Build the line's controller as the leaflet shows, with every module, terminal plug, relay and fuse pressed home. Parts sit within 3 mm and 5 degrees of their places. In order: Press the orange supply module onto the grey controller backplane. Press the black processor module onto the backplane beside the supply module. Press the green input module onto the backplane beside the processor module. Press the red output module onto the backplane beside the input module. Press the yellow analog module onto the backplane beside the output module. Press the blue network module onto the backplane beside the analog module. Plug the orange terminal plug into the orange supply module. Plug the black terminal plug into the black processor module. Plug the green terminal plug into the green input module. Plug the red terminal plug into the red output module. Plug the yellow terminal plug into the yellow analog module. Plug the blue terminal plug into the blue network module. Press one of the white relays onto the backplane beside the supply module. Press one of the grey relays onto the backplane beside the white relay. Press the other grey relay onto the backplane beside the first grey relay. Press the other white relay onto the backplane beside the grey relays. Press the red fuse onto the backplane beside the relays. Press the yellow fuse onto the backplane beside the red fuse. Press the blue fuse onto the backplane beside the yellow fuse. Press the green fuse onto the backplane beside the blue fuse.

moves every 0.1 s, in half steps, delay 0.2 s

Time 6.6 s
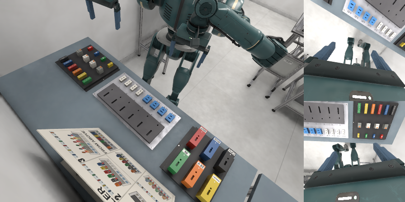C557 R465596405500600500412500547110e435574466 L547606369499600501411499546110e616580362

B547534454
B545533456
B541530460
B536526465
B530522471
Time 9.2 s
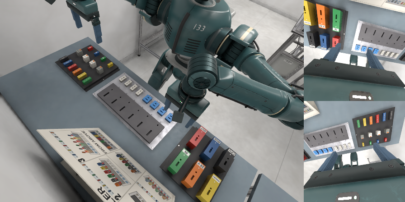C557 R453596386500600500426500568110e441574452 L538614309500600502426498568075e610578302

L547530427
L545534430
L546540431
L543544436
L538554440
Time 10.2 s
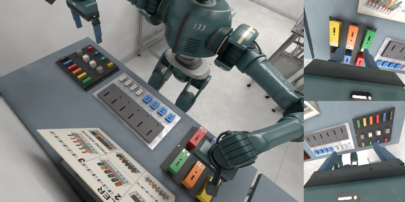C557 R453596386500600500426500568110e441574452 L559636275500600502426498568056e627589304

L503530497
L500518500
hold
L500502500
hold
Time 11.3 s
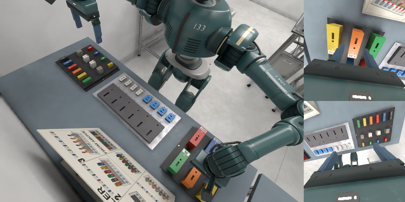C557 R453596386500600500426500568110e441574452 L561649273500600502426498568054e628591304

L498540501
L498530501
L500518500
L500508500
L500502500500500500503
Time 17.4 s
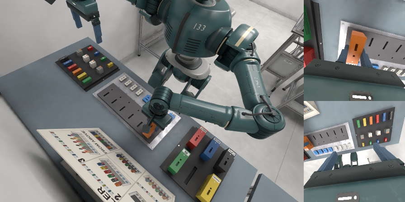C557 R453596386500600500426500568110e441574452 L521654319499600501426499568034e594593300

L500506500
L500508500
L500508500
hold
hold
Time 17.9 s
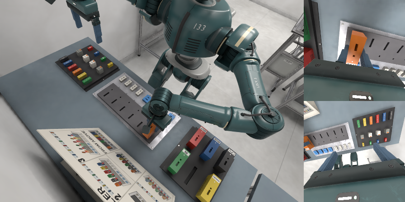C557 R453596386500600500426500568110e441574452 L521655319499600501426499568034e593594300

L500508500
hold
L500510500
L500512500
hold
hold
L500512500
L500514500
L500516500
L500518500
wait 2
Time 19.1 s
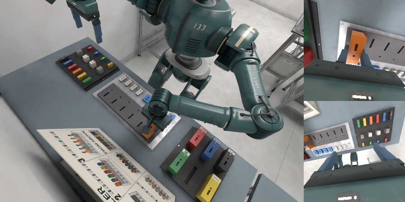C557 R453596386500600500426500568110e441574452 L521656319499600501426499568034e593594300

hold
L501514502
L501516502
L501516502
L501518502
hold
L501520502502500499500
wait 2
L500512500
L500504500
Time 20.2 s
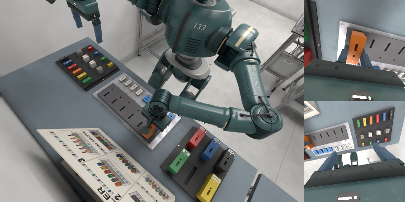C557 R454596386499600500426500568110e441574452 L521657319499600501426499568034e593595300

L500500500
L500496500
hold
hold
L500496500502500499514
L500496500502500499512
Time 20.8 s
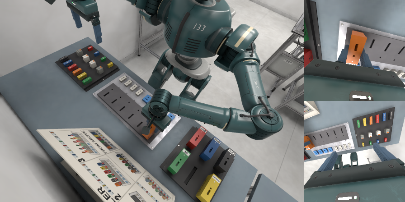C557 R453596386500600500426500568110e441574452 L521657319499600501426499568034e593595300

hold
hold
hold
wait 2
L501492502e499486498
L501480502
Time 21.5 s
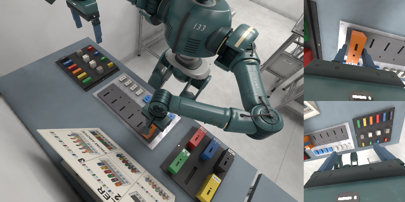C557 R453596386500600500426500568110e441574452 L521656319499600502426498568046e594595300

L500466500
L503458497
L519454492
L537456484
L557472474
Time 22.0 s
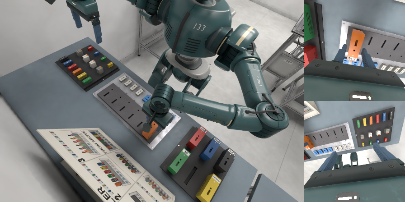C557 R453596386500600500426500568110e441574452 L522649319499600502426498568046e594591300

L572492467499500498504
L577502466
L579502465
L580502467
L580502467
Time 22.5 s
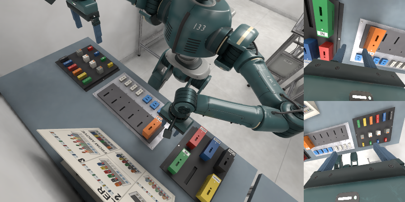C557 R453596386500600500426500568110e441574452 L539644311500600501426499568050e610589300

L581504464
L579504463500500500504
L579504465
L577502466500500500505
L577502466
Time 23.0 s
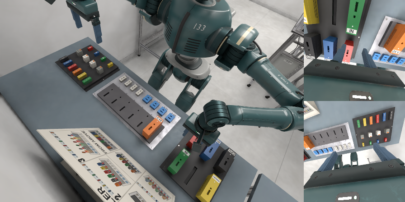C557 R453596386500600500426500568110e441574452 L560645302499600501426498568050e633591306

L577502466499500498506
L579502465
L578504468
L570504470
L561504473
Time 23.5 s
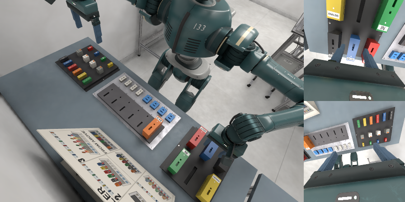C557 R453596386500600500426500568110e441574452 L581645293500600501426499568056e650592317

L547502477
L538502482
L526500490
L515500493
L507500496
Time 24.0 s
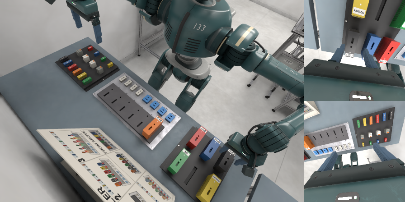C557 R453596386500600500426500568110e441574452 L594646287500600501426499568056e658593325

hold
hold
hold
L498506501500500500503
L498516501500500500495
L501530502
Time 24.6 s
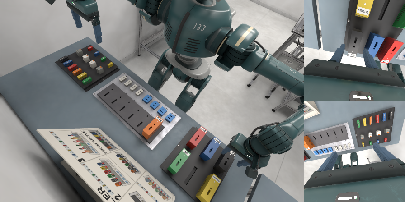C557 R453596386500600500426500568110e441574452 L596646286500600501426499568056e659593326

L501540502500500500493
L500544500
L499540498
L502528499
L502518499
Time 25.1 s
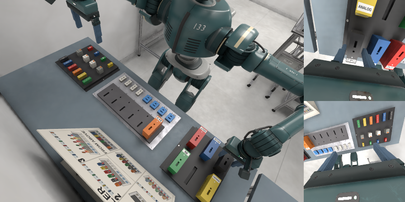C557 R453596386500600500426500568110e441574452 L596655286500600501426499568047e659593325

hold
L500502500500500500503
hold
L500500500500500500460
L500500500500500500460
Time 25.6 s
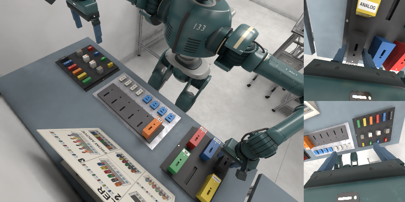C557 R453596386500600500426500568110e441574452 L596659286500600501426499568050e659593325

L500500500500500500460
L500500500500500500461
hold
hold
hold
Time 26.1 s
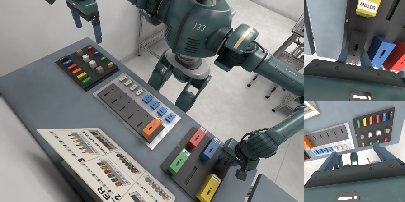C557 R453596386500600500426500568110e441574452 L596659286500600501426499568034e659593325

hold
L500494500
L500488500
L500474500
L500462500
L497446499
L497434499
L493424504
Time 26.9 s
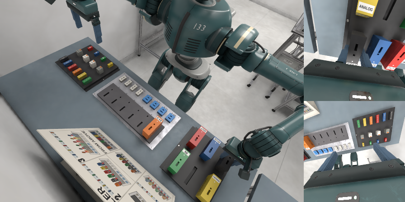C557 R453596386500600500426500568110e441574452 L596654286500600501426499568034e659593326

L484422509
L458442521
L435470533
L420488539
Re500502500 L420496539e452490460
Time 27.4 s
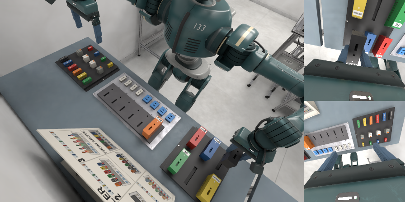C557 R453596386500600500426500568110e441574452 L592636288500600501426499568034e657592323

L419500542
L418498540
L419500542
L418500540501500502500
L419500542
